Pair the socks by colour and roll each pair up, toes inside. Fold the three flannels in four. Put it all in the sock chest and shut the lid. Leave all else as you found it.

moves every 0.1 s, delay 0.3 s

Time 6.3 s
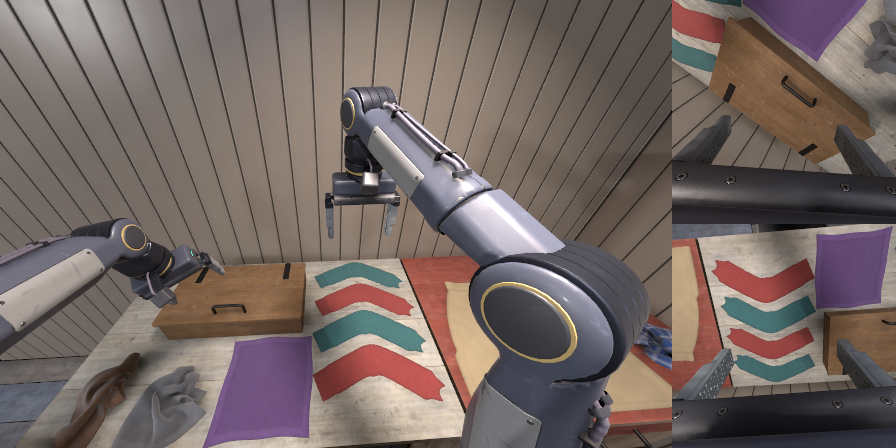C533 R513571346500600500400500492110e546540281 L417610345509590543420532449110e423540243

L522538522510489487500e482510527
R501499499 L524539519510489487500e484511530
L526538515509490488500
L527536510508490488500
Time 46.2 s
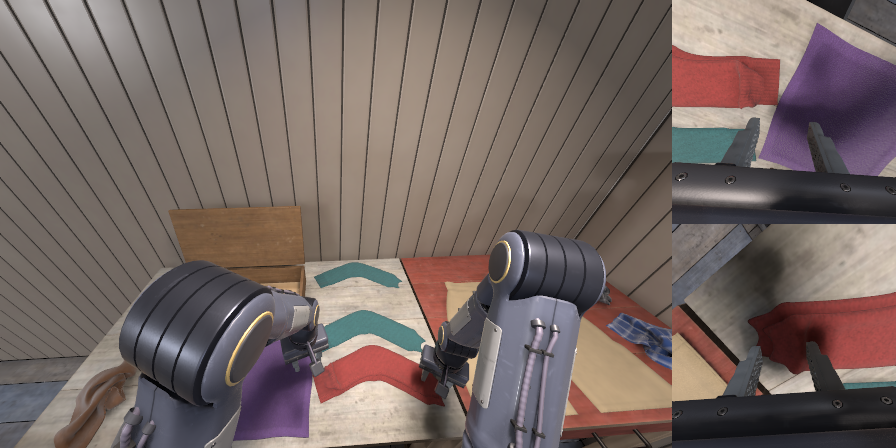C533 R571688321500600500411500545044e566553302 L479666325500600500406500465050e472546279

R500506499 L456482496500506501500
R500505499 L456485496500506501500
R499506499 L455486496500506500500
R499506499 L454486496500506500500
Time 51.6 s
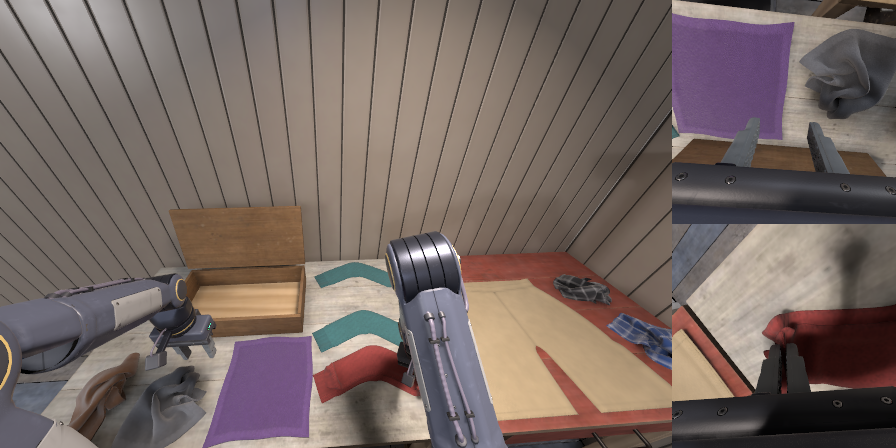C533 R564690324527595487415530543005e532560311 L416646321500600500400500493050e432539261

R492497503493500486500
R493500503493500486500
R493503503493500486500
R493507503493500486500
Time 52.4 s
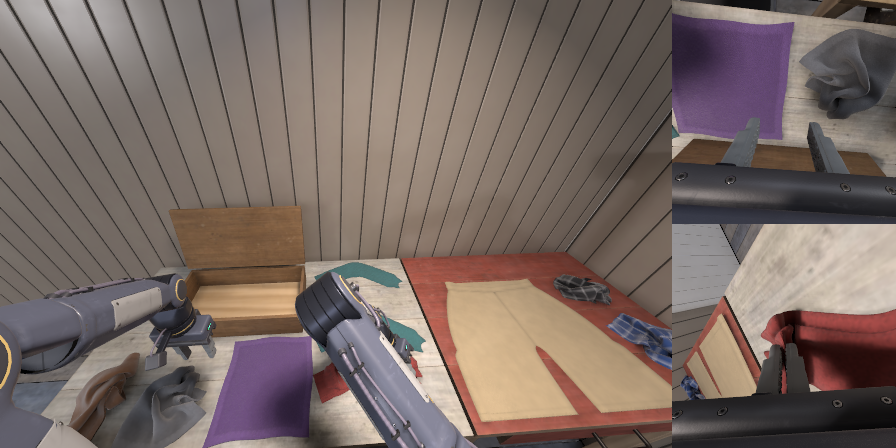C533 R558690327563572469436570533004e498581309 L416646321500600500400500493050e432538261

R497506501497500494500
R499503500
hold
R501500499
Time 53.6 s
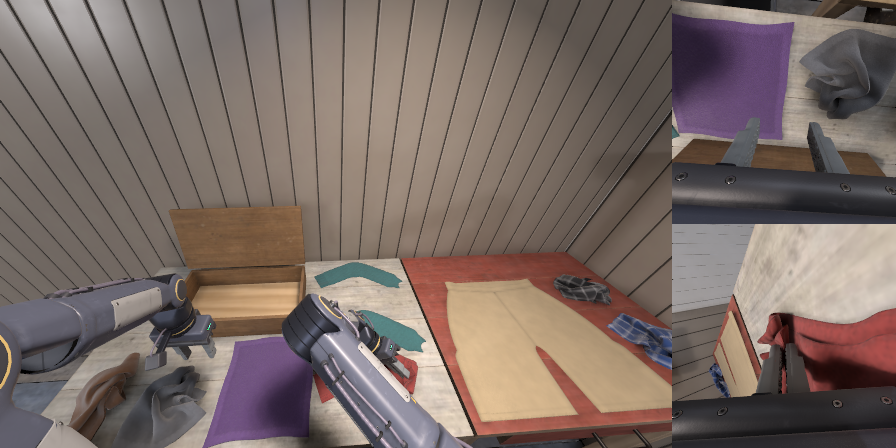C533 R555694329573557463449582526004e490597310 L416646321500600500400500493050e432538261

R502498499500500500516
R503496498
R503496498
R503496498
hold
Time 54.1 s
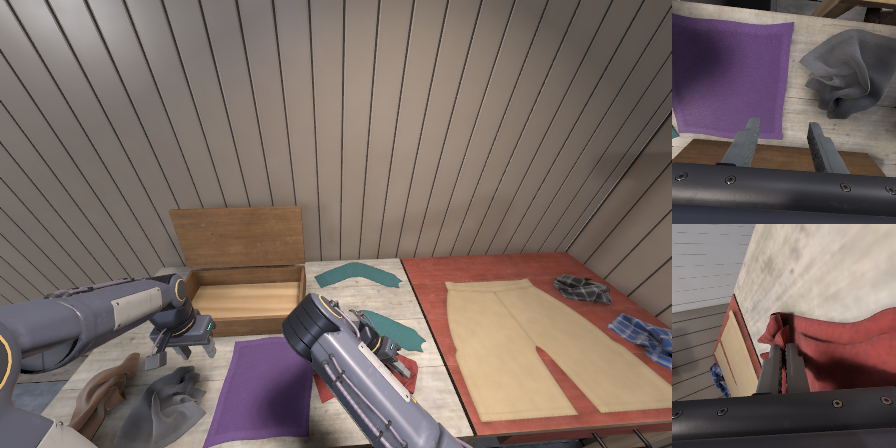C533 R556694328573557463449582526004e490597310 L416646321500600500400500493050e432539261

hold
hold
hold
hold
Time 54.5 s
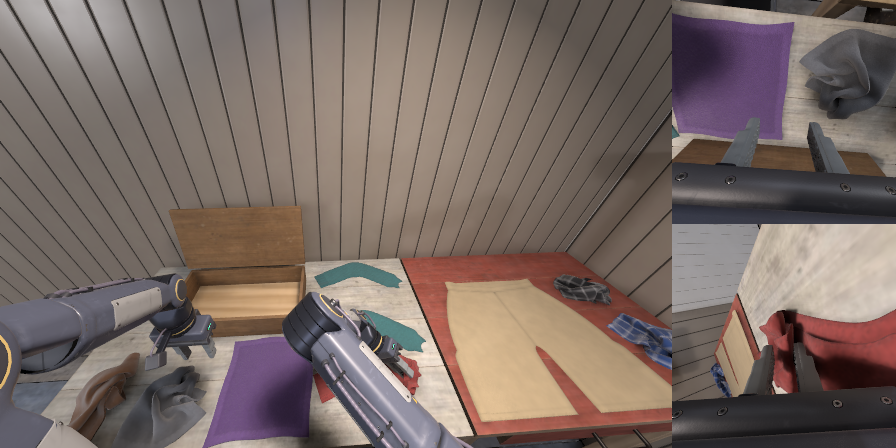C533 R556693328573557463449582526020e491596310 L416646321500600500400500493050e432538261

R499498500
R496496501
R493494503
R491492504
R490491505
R490491505
R491492504
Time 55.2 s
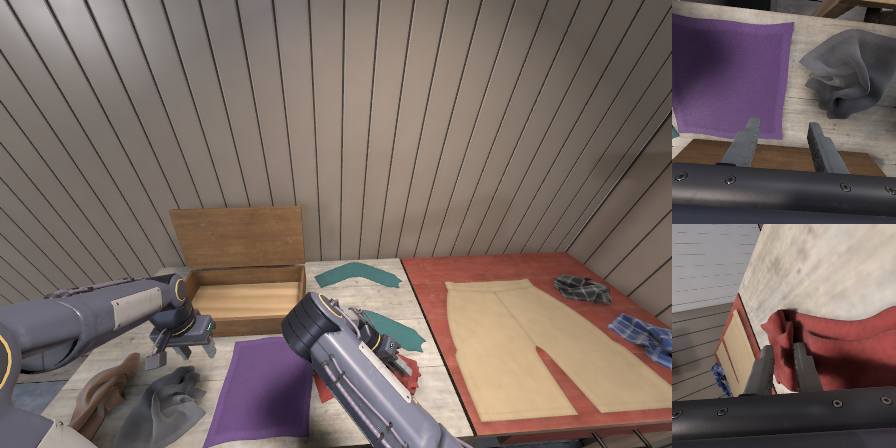C533 R555691329573557463449582526020e490595309 L416646321500600500400500493050e432538261

R493493503
R494495502
R496496501
hold
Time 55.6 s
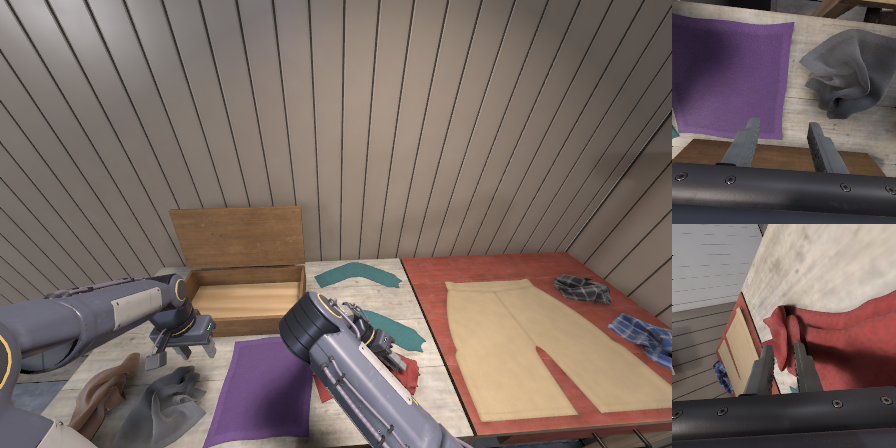C533 R550688331573557463449582526020e490592308 L416646321500600500400500493050e432538261

R501499500
hold
hold
R501499499502500503503
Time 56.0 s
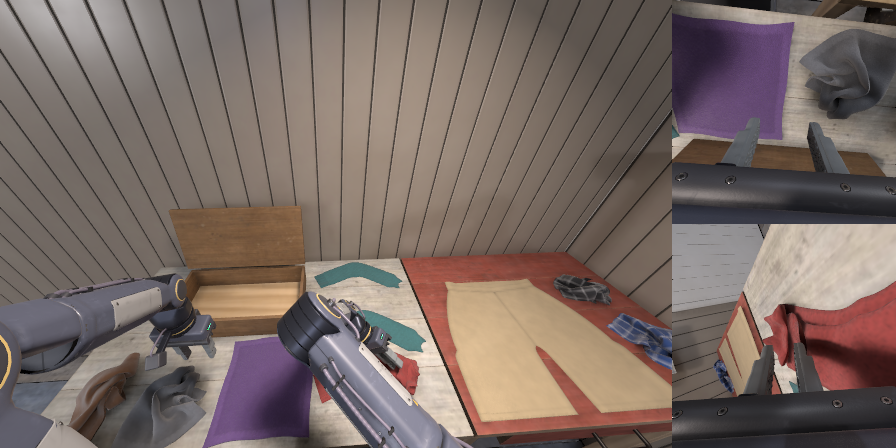C533 R548686332573557463449582526020e490592307 L416646321500600500400500493050e432538261

R502498499503500506506
R503496500505500510500
R504495500507500514510
R504495499508499516500
R505496499508499516504
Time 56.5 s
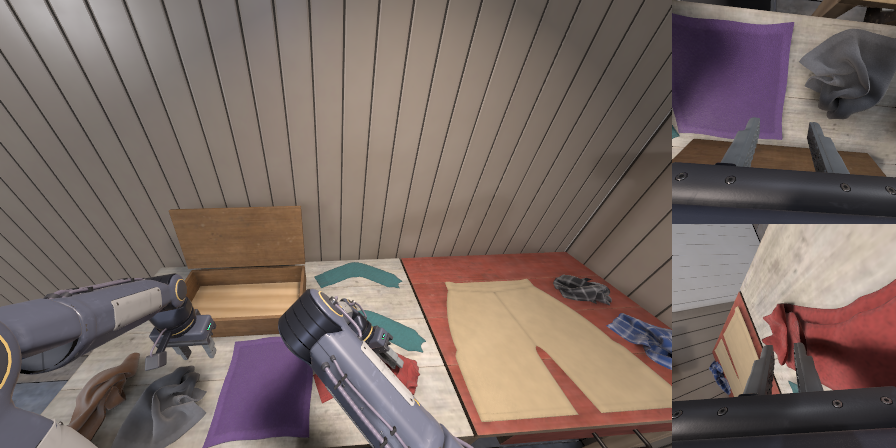C533 R548686332571561464446579528020e491589307 L416646321500600500400500493050e432538261

R506498499508500515500
R506499499508500515504
R506500498507500515500
R507500498508500516503
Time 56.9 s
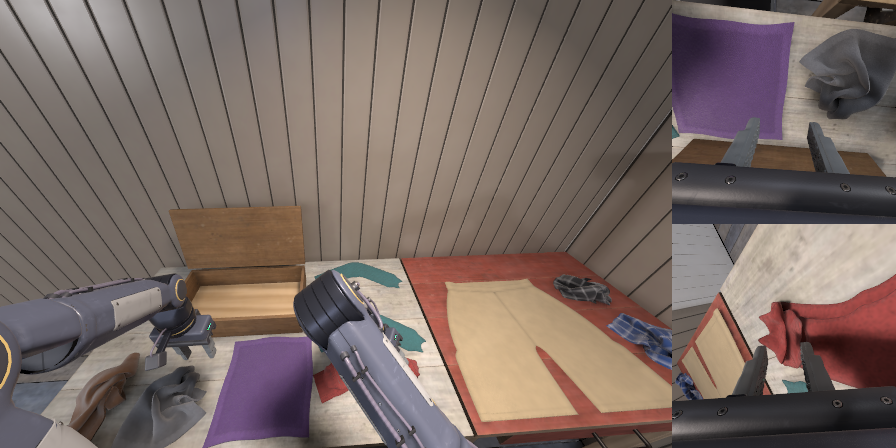C533 R550684332556578472430563535034e500575306 L416646321500600500400500493050e432538261

R508501498508500516500
R508502497507500515503
R509503496507500515500 L501499499
R509503495508500515500
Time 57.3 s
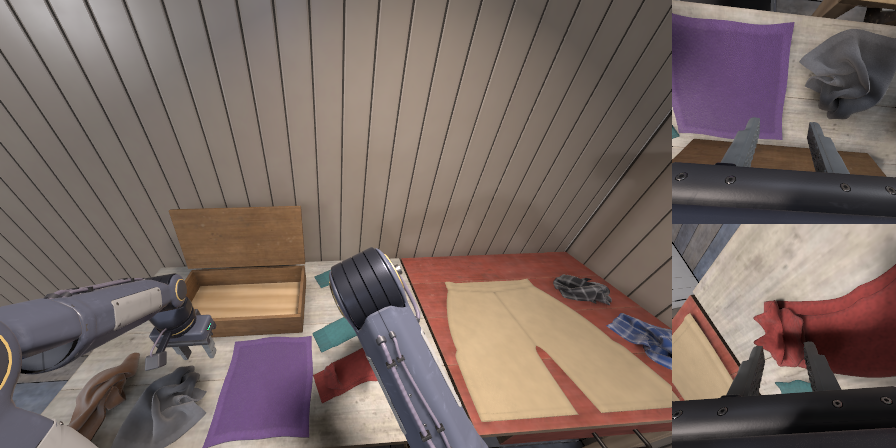C533 R552684332537591482418541541041e514563306 L416646321500600500400500493050e432539261

R509502495507500514500
R508502496506500512504
R507502497505500510500
R505501497503500507500
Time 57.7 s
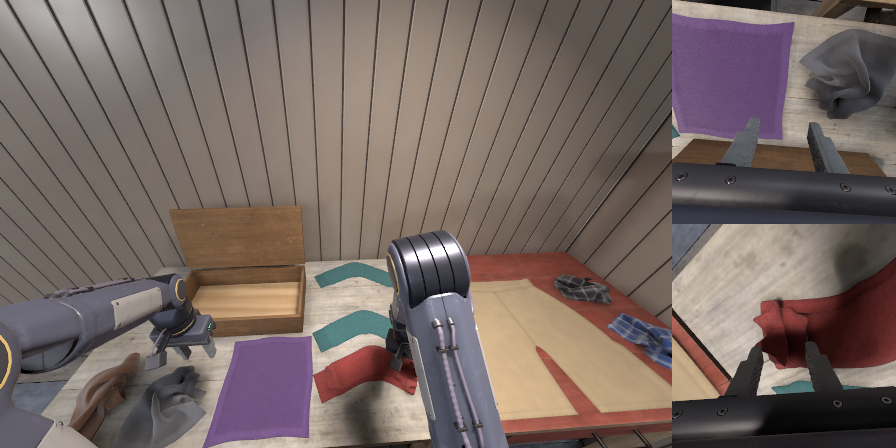C533 R556685331515599493412517544044e535555307 L416646321500600500400500493050e432539261

hold
R501500499
hold
hold
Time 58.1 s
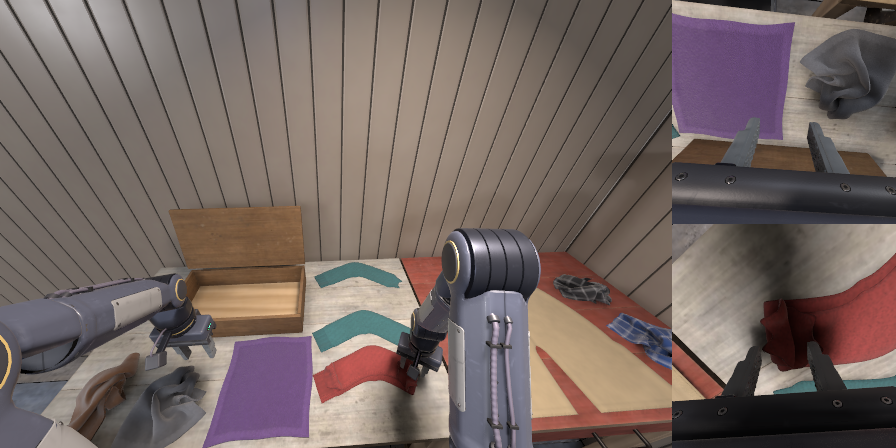C533 R558686330501600500410501544048e552553306 L416646321500600500400500493050e431539261

hold
hold
hold
R499499499
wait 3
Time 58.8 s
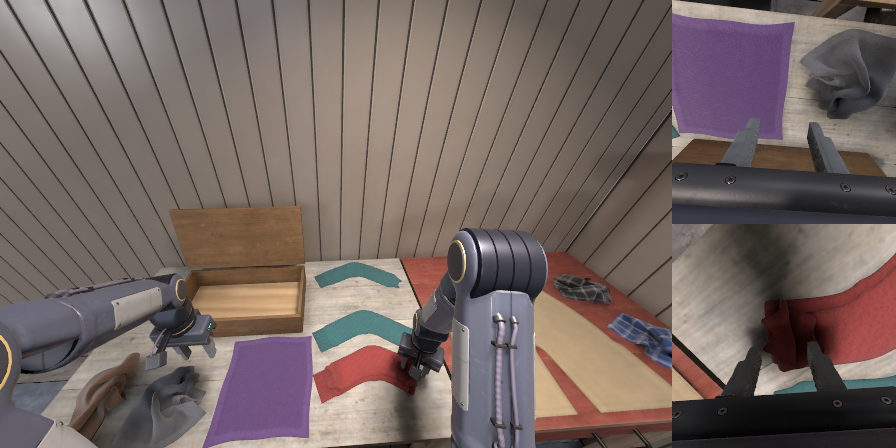C533 R559686330500600500410500544048e553553306 L416646321500600500400500493050e432538261

R506499496
R511499492501500500500
R517499487
R521498485500501500497
R521498486500501500500
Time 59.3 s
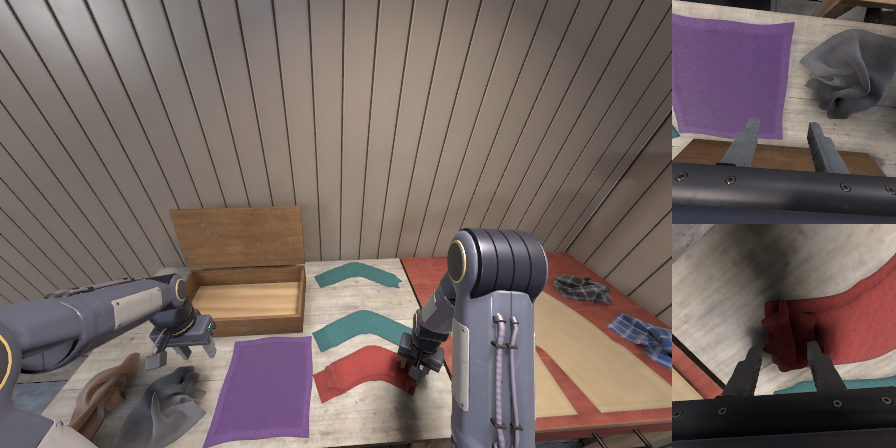C533 R559686329500600500410500544048e554553306 L416646321500600500400500493050e432538261

R517500488
R514505490
R512509492
R509511494
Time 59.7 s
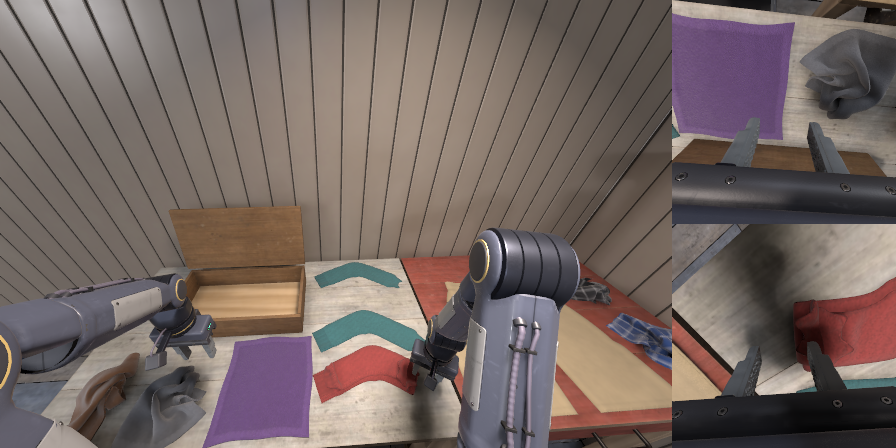C533 R567686324500600500411500545046e560552303 L416646321500600500400500493050e431538261

R504511496
R497509499
R492506503
R489503505
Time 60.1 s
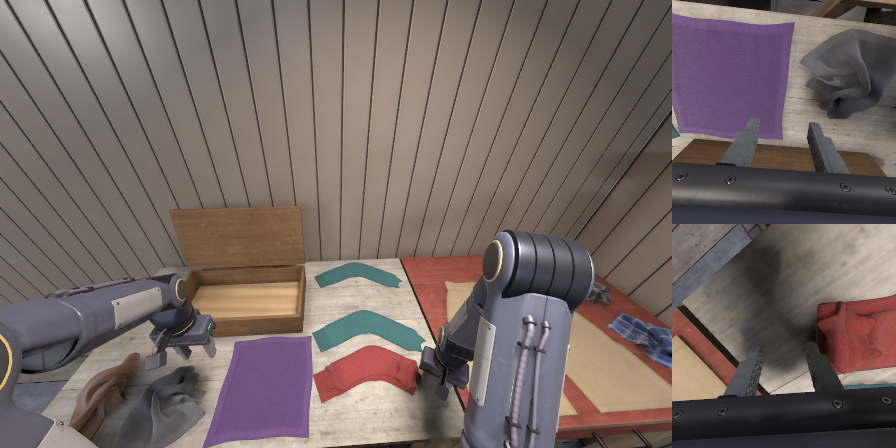C533 R572689321500600500411500545045e566554304 L416646321500600500400500493050e431539262

R487501506
R485499507
R484498507
R484498508
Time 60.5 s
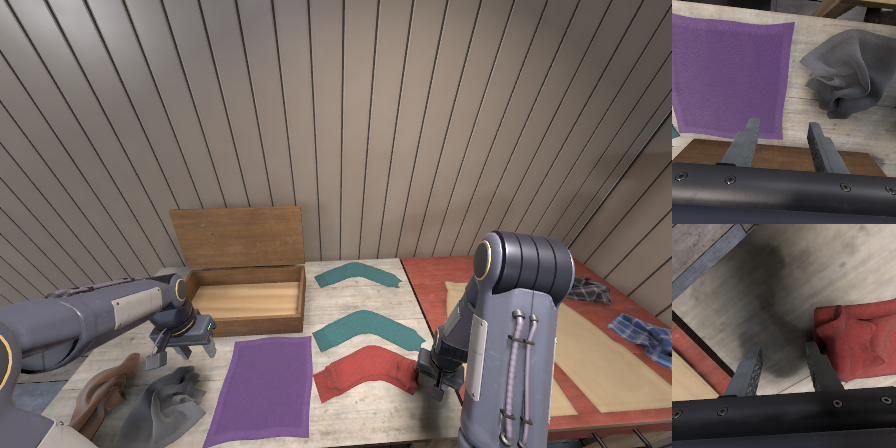C533 R569692322500600500411500545045e564557308 L416646321500600500400500493050e431538261

R484500508
R483502509
R483503509
R486502508501500501500
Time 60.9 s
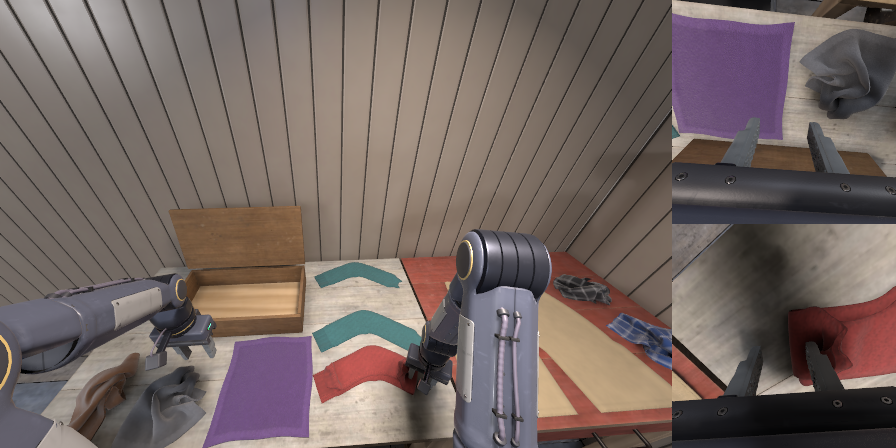C533 R563692325500600500411500545045e558557309 L416646321500600500400500493050e432538261

R491501505
R498497501501500503500
R503494500502500504500
R506492499502500504500
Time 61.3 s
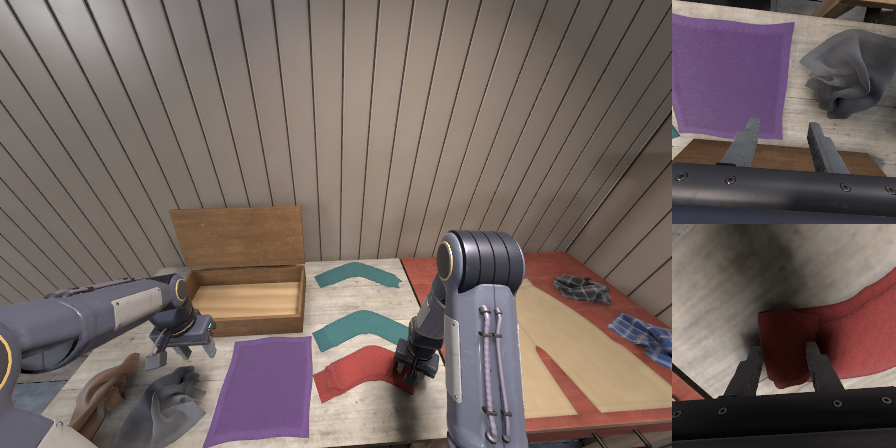C533 R556693329500600501411500545045e553558311 L416646321500600500400500493050e432538261

R505494499502500503500
R503496499
R501498499
hold
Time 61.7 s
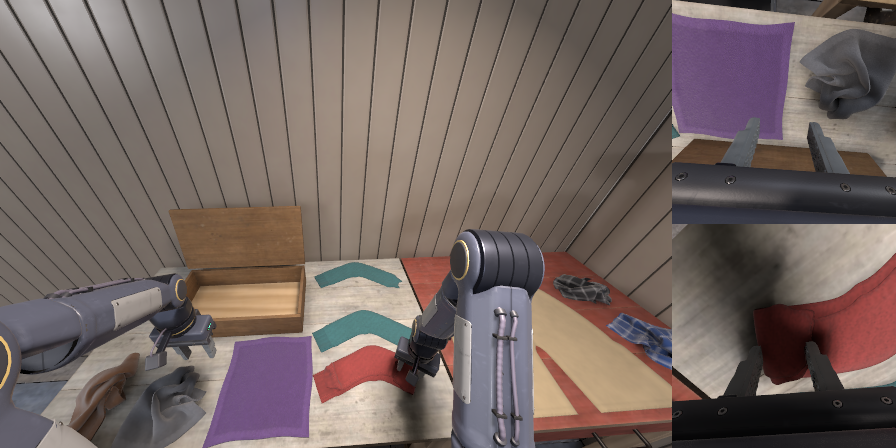C533 R556691330495600503411495545045e558557309 L416646321500600500400500493050e431538261

hold
R505501497501500502497
R509503495501500504500
R509506495502499505500
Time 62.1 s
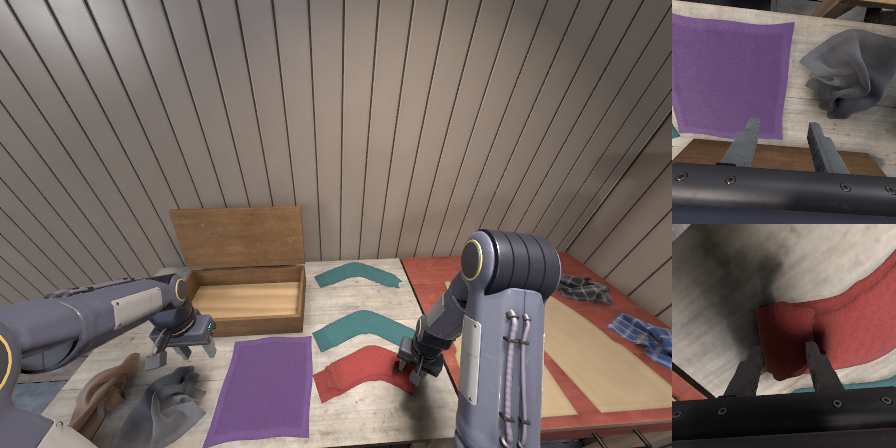C533 R557690330494600504411493545045e560556308 L416646321500600500400500493050e432538261

R506508496502499504493
R503509498
R500510499500500501500
R499508500
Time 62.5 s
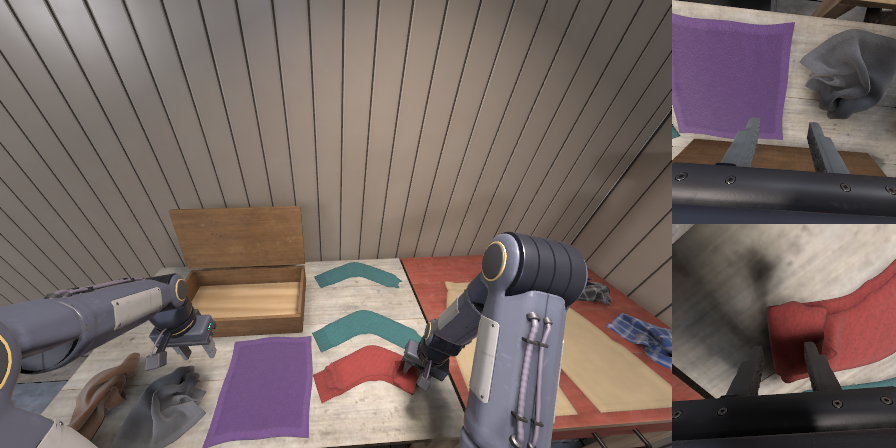C533 R560692328489599506411487544038e569557307 L416646321500600500400500493050e431538261

R498506499
hold
hold
hold
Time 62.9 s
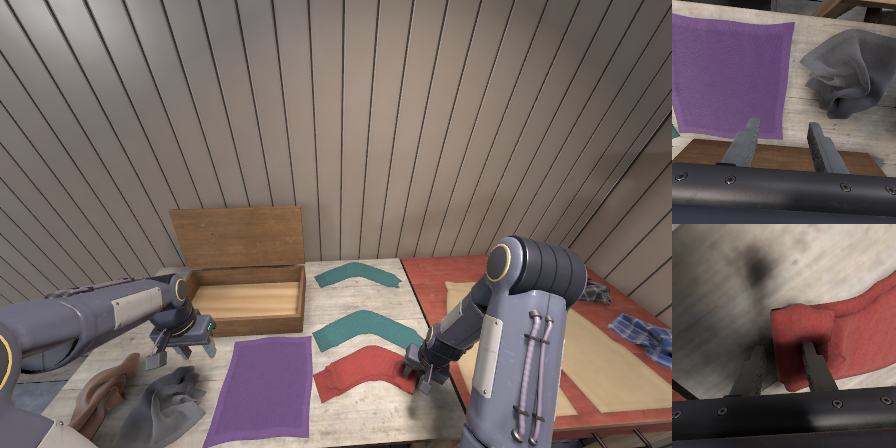C533 R560696328487599506411486544038e573561310 L416646321500600500400500493050e431539261

R500500500
hold
hold
R500501499
hold
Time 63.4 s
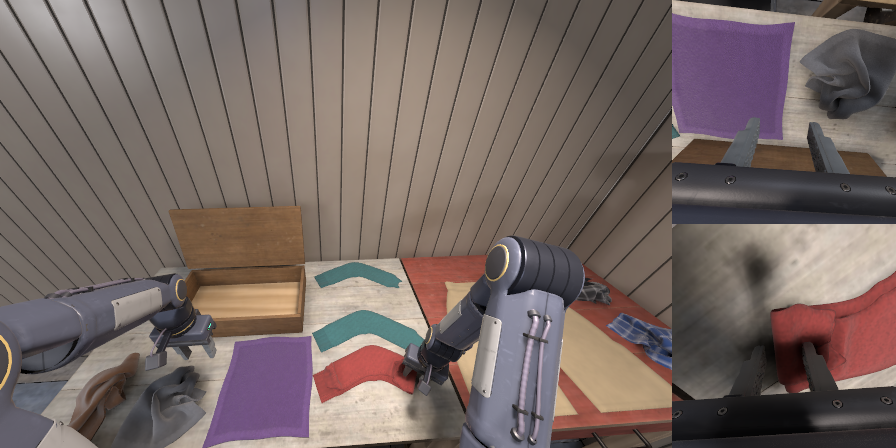C533 R560697328487599506411486544038e573562310 L416646321500600500400500493050e431538261

R500500499
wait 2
R500500499500500500492
R498500500
R496499501500500500484
R496499502
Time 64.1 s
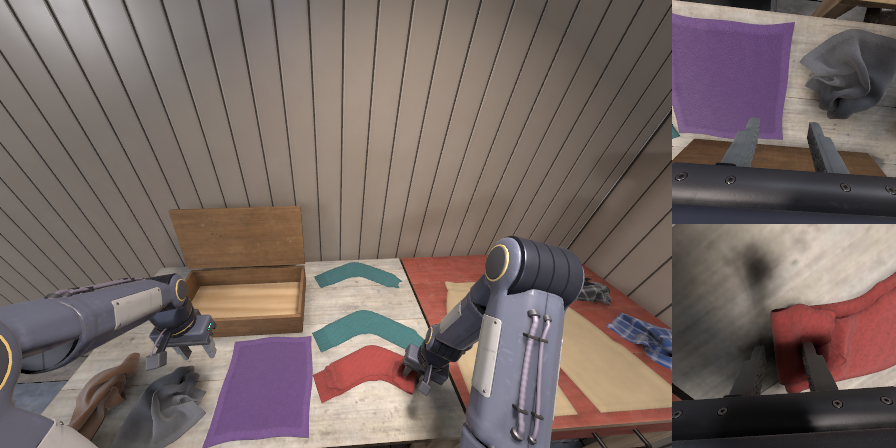C533 R560697328487599506411486544038e573562311 L416646321500600500400500493050e431538261

R497500501500500500490
R496500501
R496500501501500500493
R496500501500500500494
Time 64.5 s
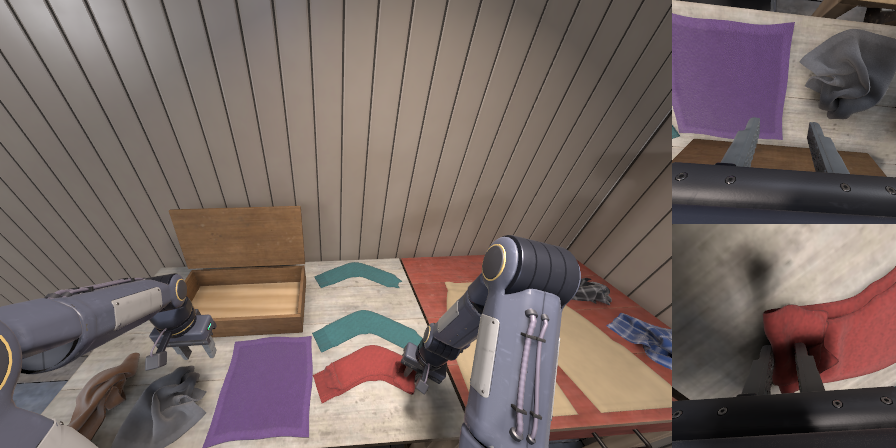C533 R559696329487599506411486544016e572562311 L416646321500600500400500493050e432538261

hold
R499500500
hold
hold
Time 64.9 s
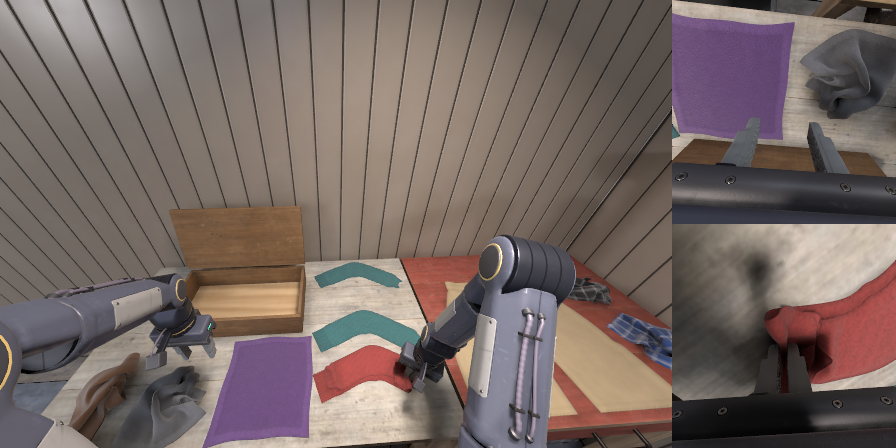C533 R557696330487599506412486544007e571562311 L416646321500600500400500493050e431539262

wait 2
R499497500500500498500
R498493500499500496500
R497489500498500494500
R496487501497500493500
R494488502496500491500
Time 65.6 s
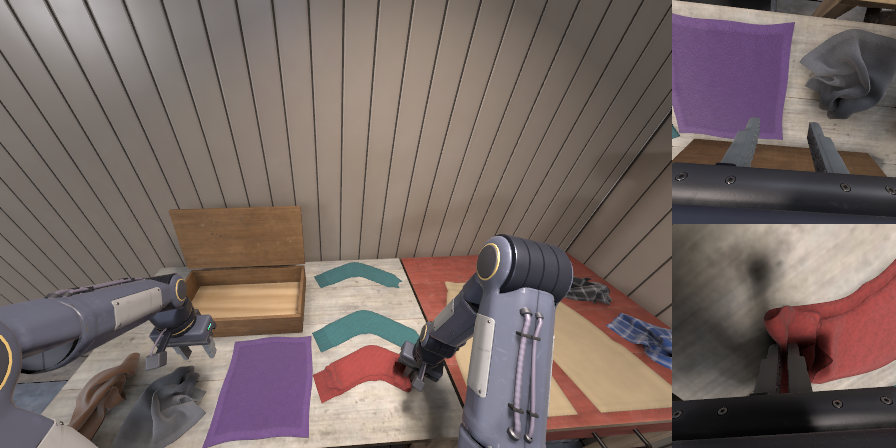C533 R557696330488599506411487545007e569561311 L416646321500600500400500493050e431539261

R493491503495500490500
R491493504495500489500
R490495504494500488500
R490497504494500488500
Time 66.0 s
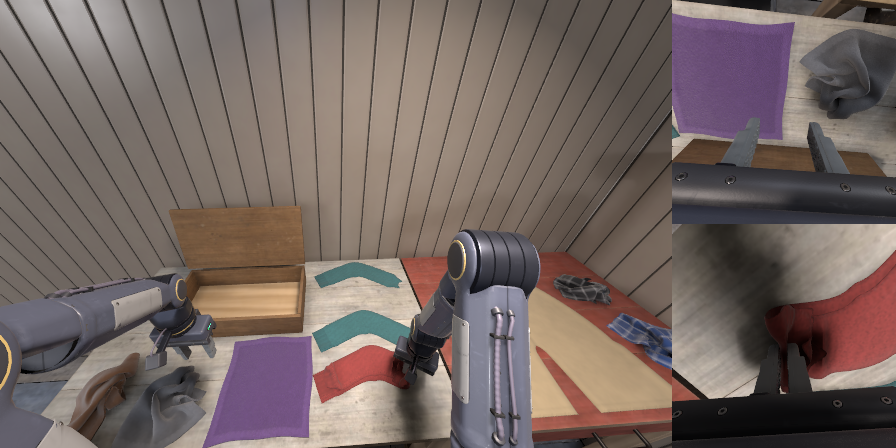C533 R555691331498600501411498545007e553557310 L416646321500600500400500493050e431538261

R490498505495500488500
R491502504496500489500
R492506504496500491500
R493509503496500492500
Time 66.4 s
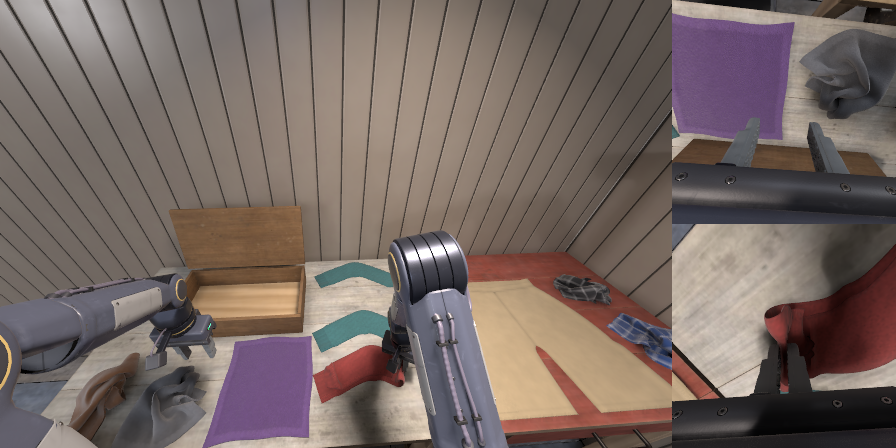C533 R551689333515599493412517544007e530559310 L416646321500600500400500493050e432538261

R495509502496500493500
R496508501497500495500
R498506501498500497500
R499503500
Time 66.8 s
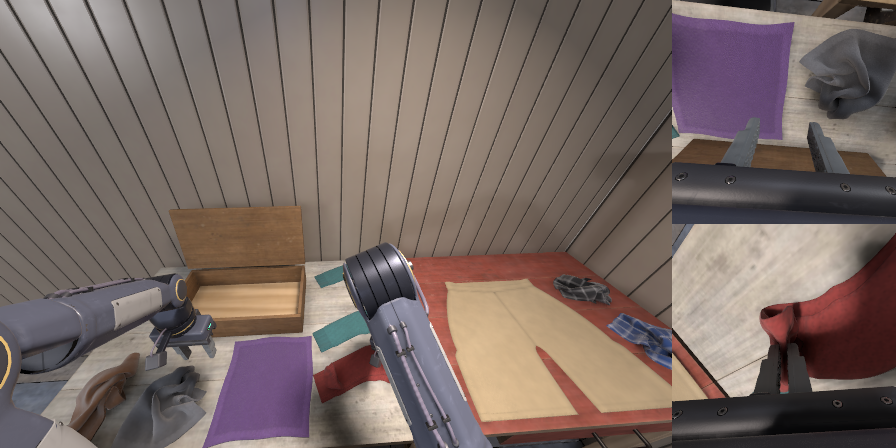C533 R547691335529595487415532543007e515566310 L416646321500600500400500493050e432538261

hold
hold
hold
R500500500500500501516
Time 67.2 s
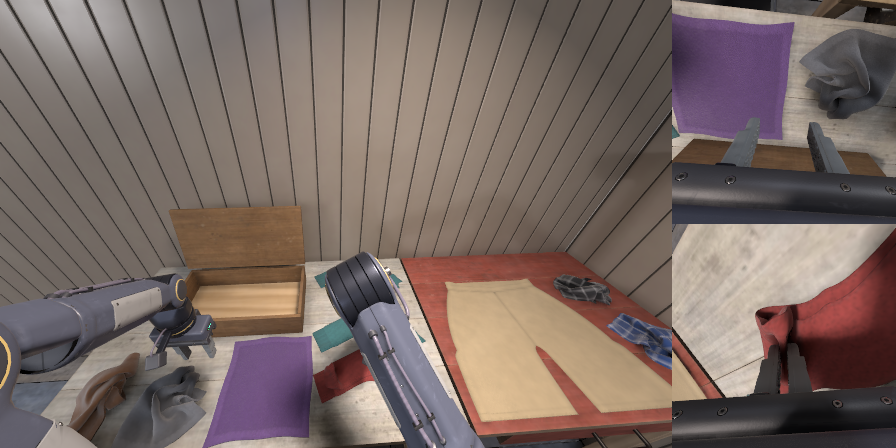C533 R546694335534592483417538542007e510571311 L416646321500600500400500493050e432538261

R500499500
R499499501
R497500501
R495500502
R493499503
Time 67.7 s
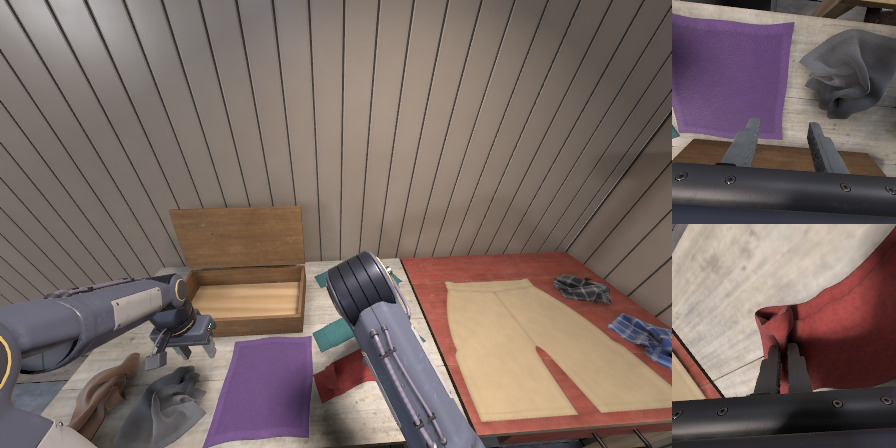C533 R546694335533593483417537542007e510571311 L416646321500600500400500493050e432538261

R491497504
R490494504
R491489504
R493485503501500501505
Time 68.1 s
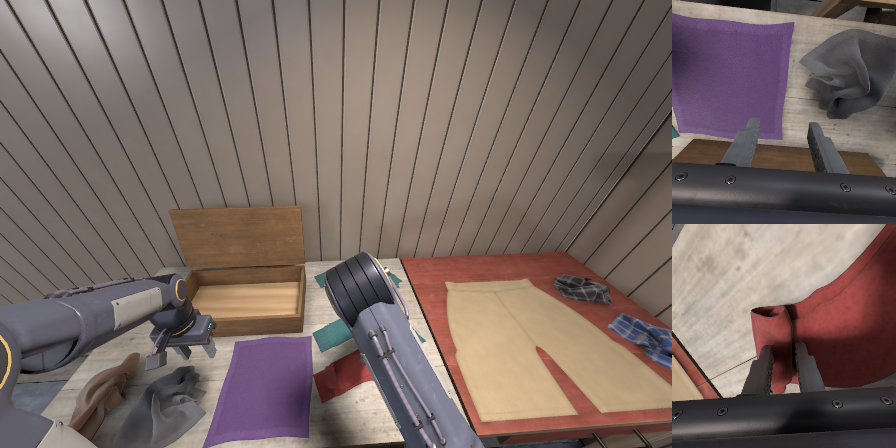C533 R544694337533593483417537541023e509571310 L416646321500600500400500493050e432538261

R495485502501500502500
R498487500502499504510
R501490500504498508500
R503493498505496512508
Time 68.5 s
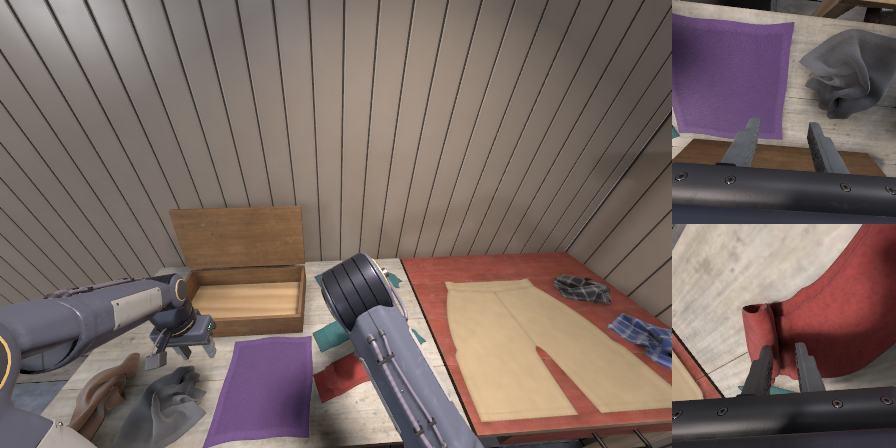C533 R540690339533593484417537542023e509569308 L416646321500600500400500493050e432538261

R507496496506496514500
R510497495506496514503
R512498494506496512500
R513498493505497511500
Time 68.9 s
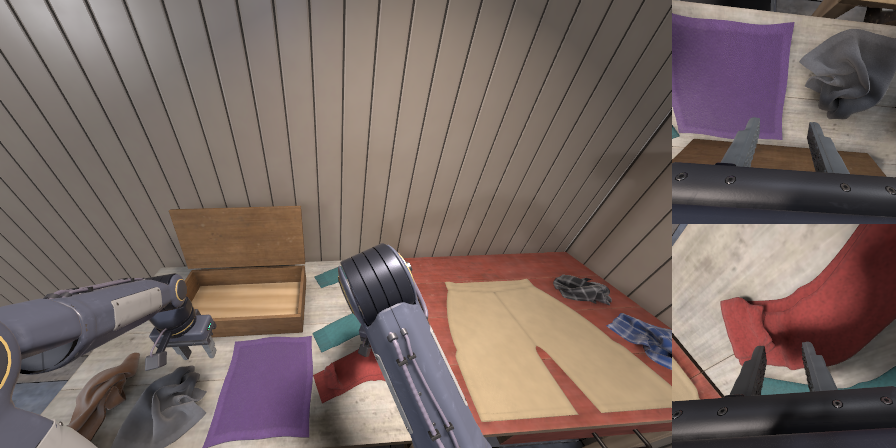C533 R540685339523597489412525541037e517561306 L416646321500600500400500493050e432538261

R511499493503498508500
R508499495502498506500
R504500497
R502500498501500501500
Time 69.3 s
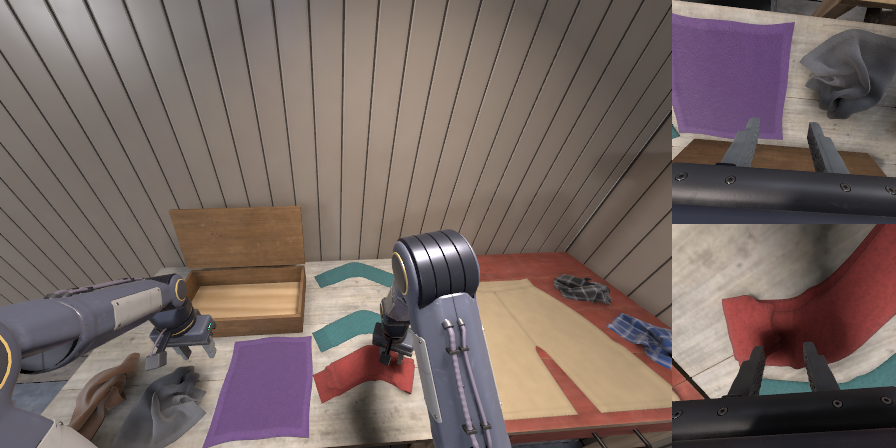C533 R544685337505600498407506537040e536554306 L416646321500600500400500493050e432539261

R500499499
hold
hold
hold
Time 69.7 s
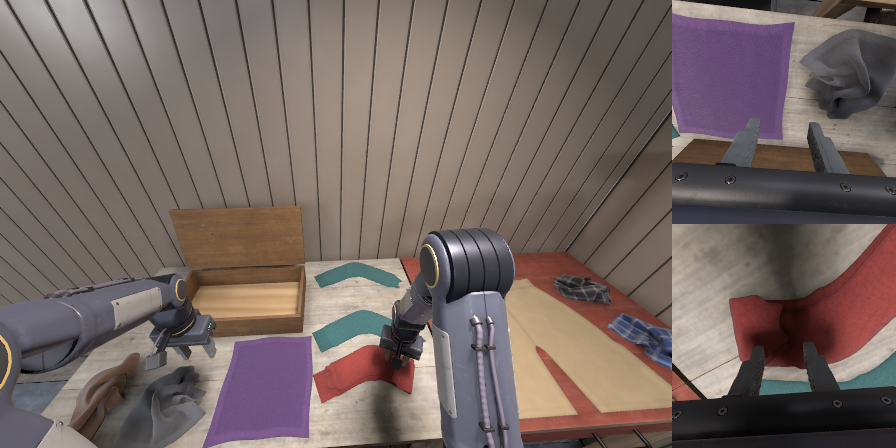C533 R546685335500600500406500535040e543553306 L416646321500600500400500493050e431538261

R504500497500500501500
R509500494500501501500
R514501491501502502500
R517503490501502503500
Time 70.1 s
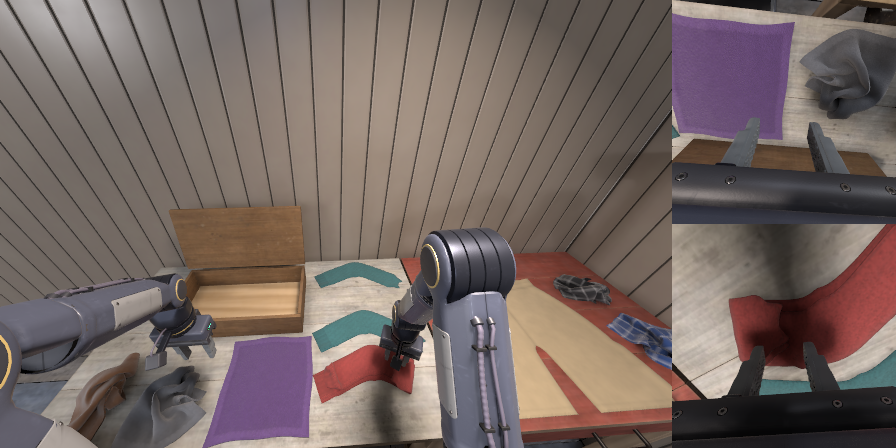C533 R546684335500600501406500535040e543553306 L416646321500600500400500493050e432538261

R517504491501502504500
R516506491501502504500
R514510493502502505500
R511515493503501505500
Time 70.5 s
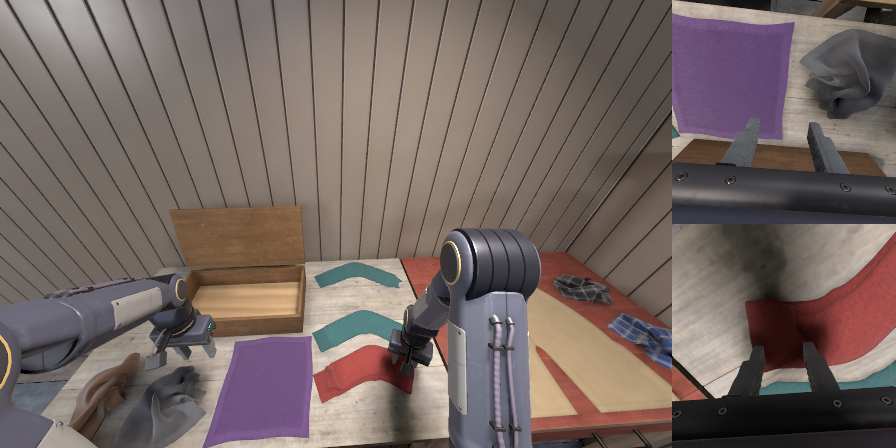C533 R552685332496600501407496538040e550553305 L416646321500600500400500493050e432538261

R507517495502501504500
R503516497501501503500
R500512500
R499509500
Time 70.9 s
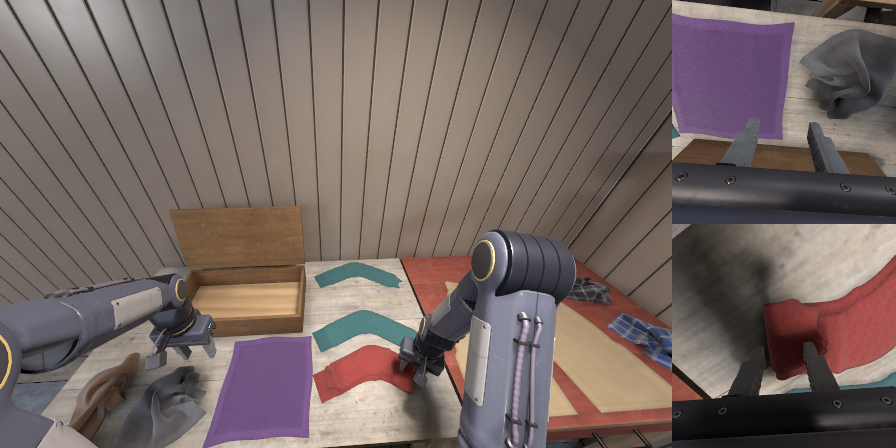C533 R557691329489599505409488540040e564556307 L416646321500600500400500493050e431539261

R498506500
R499504499
R500502499
hold
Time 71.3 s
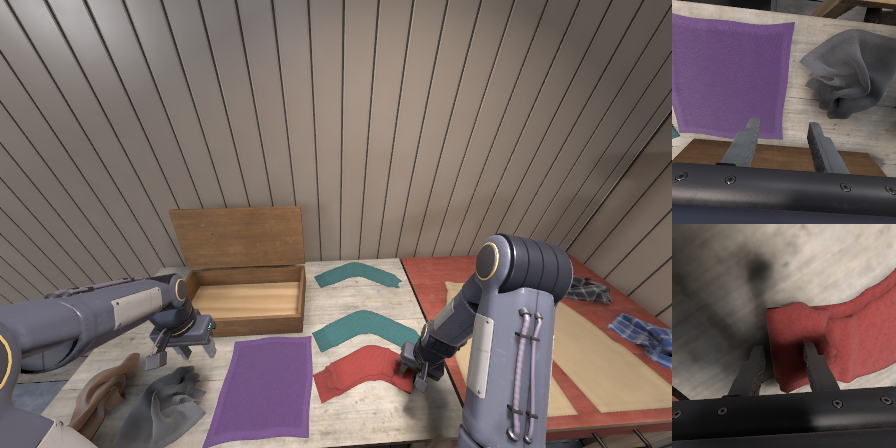C533 R557696330488599505409487540040e569561311 L416646321500600500400500493050e431538261

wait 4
R499501500
hold
R500500499
R500500499500500500503
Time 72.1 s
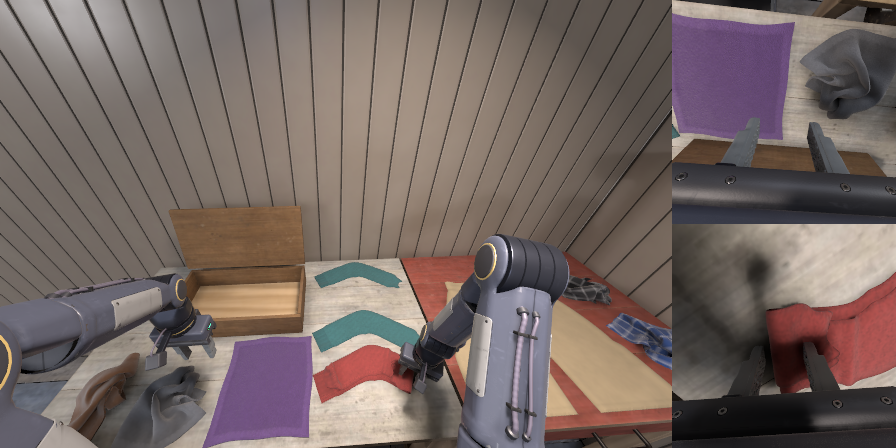C533 R557697330488599505409487540040e569562312 L416646321500600500400500493050e431538261

R500500499
hold
hold
hold
hold
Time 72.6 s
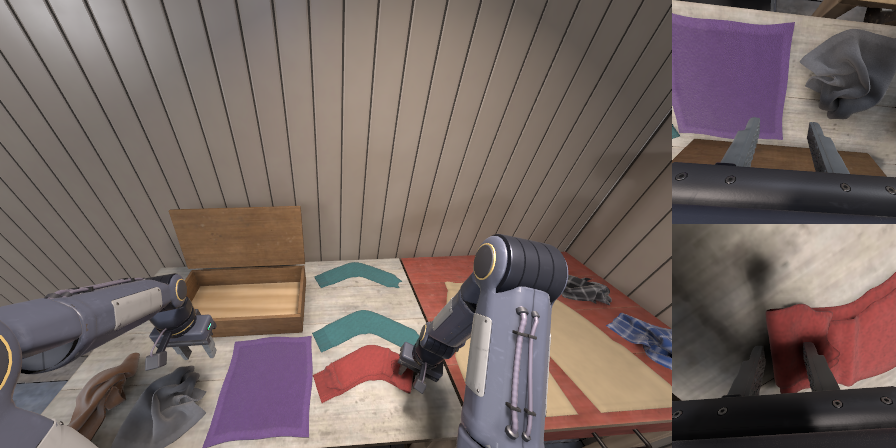C533 R557697330487599505409487540043e569562312 L416646321500600500400500493050e431538261

R499500500500500500490
R497499501
R495499501500500500480
R495499501
R495500501500500500490
R495500501
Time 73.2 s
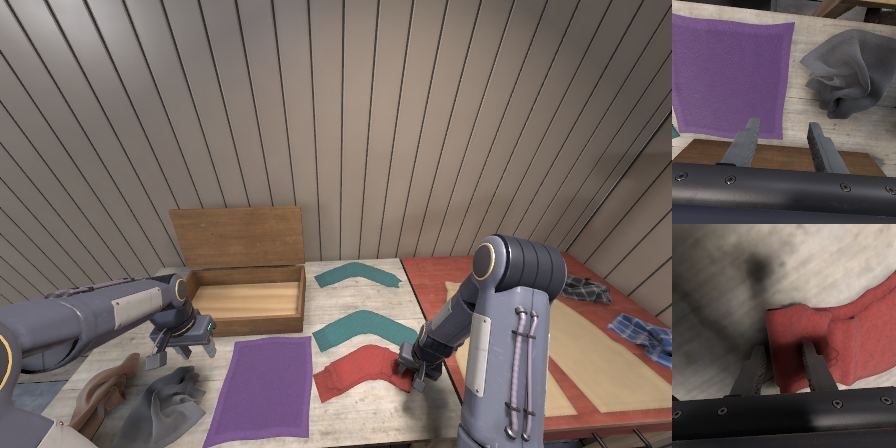C533 R556697330487599505409486540031e569562312 L416646321500600500400500493050e431538261

R496500501501500500493
R497500501501500500493
R498500500500500500500
R499500500
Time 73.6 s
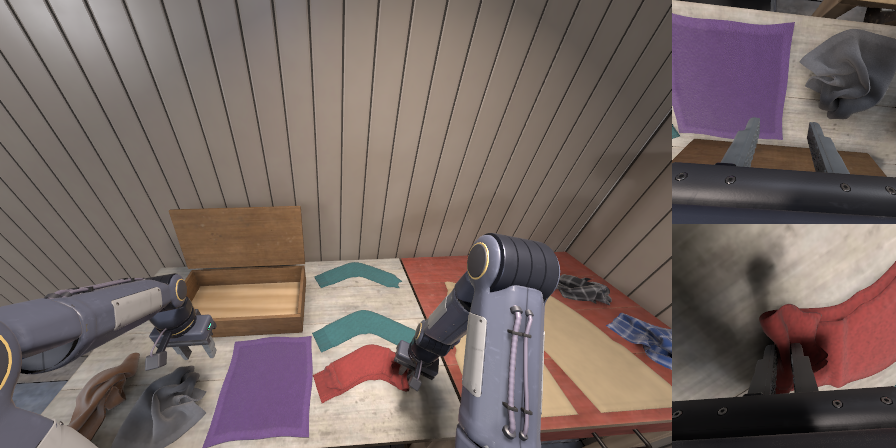C533 R554696331487599505409486540009e567562313 L416646321500600500400500493050e431539261

hold
hold
R500496500499499498500
R499492500499499496500
R496488501498498494500
